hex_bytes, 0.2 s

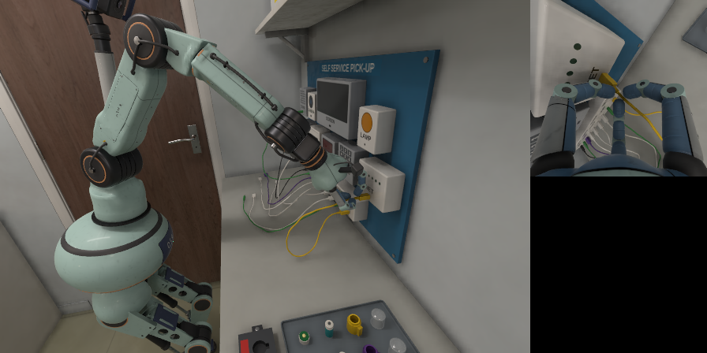R 193 324 530, 63 77 9, -76 64 -11, 14, tips 0 -14 133, 13 8 132, -13 8 133. Base. Camera 539, -4 42 91, 100 9 0

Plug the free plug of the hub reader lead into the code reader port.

80280B78E800800800E7E8008008007F97F3806800800800800800800
